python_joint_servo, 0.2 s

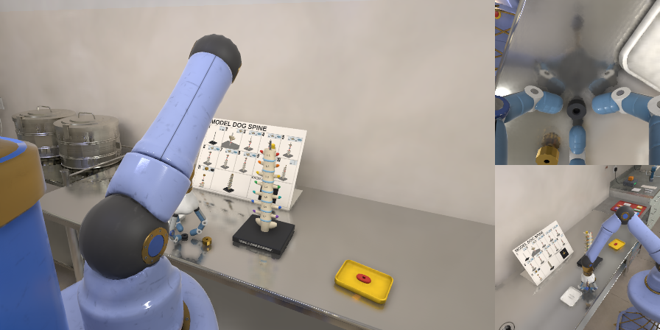R joints 21 45 36 114 -45 36 64, 476 59 8, 0 0 -100, 95 -32 0, 34, tips 0 -25 133, 21 13 133, -22 13 133. Torso joints 529. Base. Camera -270 -190 525, 93 8 -35, 10 -99 4
arm.servo_j([0.365, 0.784, 0.624, 1.992, -0.787, 0.620, 1.115])
arm.gripper.move(0.034)
arm.move_thumb(0.000, -0.025, 0.133)
arm.move_index(0.021, 0.013, 0.133)
arm.move_middle(-0.022, 0.013, 0.133)
torso.move(0.529)
base.move(0.000, 0.000, 0.000)

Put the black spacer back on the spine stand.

arm.servo_j([0.357, 0.790, 0.613, 1.994, -0.795, 0.608, 1.123])
arm.move_thumb(0.000, -0.026, 0.133)
arm.move_middle(-0.021, 0.013, 0.133)
